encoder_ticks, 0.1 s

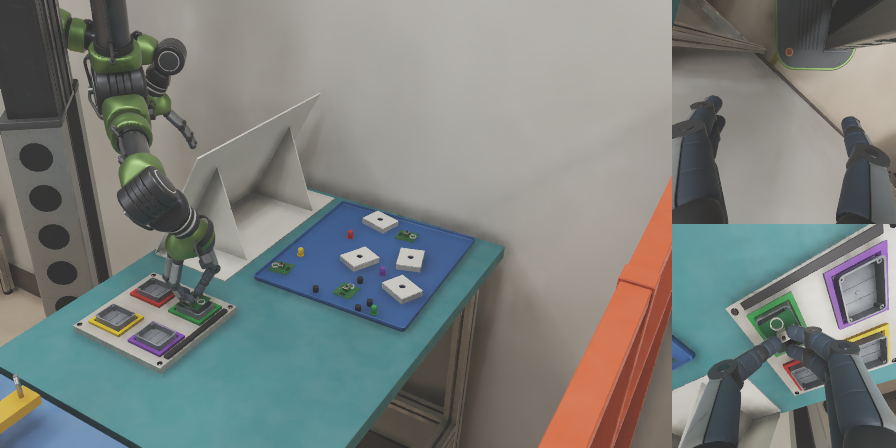R joints 79 -24 108 36 -98 76, 172 -395 919, -5 4 -100, -89 -45 3, 5, tips 0 -11 145, 12 12 147, -12 9 146. L joints -4 -49 124 0 -108 -1, 99 220 945, 12 -1 -99, -99 9 -12, 126, tips 0 75 145, 12 -74 147, -12 -74 147. Torso joints 832. Base. Camera 248 -1503 1695, 15 85 -50, 99 -17 1
2948,1776,3279,2458,936,2915,5,0,-11,145,12,12,147,-12,9,146,1998,1489,3461,2044,819,2040,126,0,75,145,12,-74,147,-12,-74,147,832,0,0,2048

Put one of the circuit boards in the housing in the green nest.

2947,1768,3276,2453,946,2911,1,0,-10,144,12,8,146,-12,9,145,1998,1489,3461,2044,819,2041,126,0,75,145,12,-74,147,-12,-74,147,832,0,0,2048
